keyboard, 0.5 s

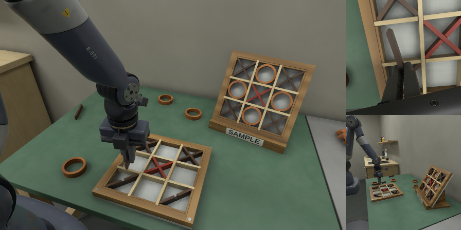R -109 434 421, 0 100 6, 99 1 -13, 6. Base. Camera 506, 1 57 82, 100 -2 0

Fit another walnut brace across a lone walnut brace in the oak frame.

> d80 f1 s56 i2 q21 x6
